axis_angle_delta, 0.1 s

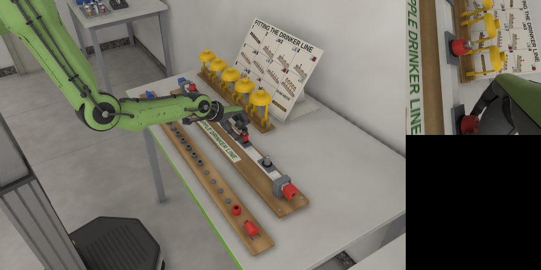R 538 -346 97, 24 -55 -80, 91 40 0, 12, tips 15 28 124, 15 66 126, 6 44 72, -10 40 63. Base. Camera -48 -939 786, 45 63 -63, 78 -62 -7

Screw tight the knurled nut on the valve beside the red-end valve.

position: 0.0 0.0 0.1; rotation: 0.64 0.30 -0.70 2.5; gripper: 0.0; thumb: 0.1 1.4 -0.4; index: 0.2 -1.8 -0.5; middle: 0.0 0.0 -0.3; ring: 0.0 0.0 -0.3
base: 0.0 0.0 0.0
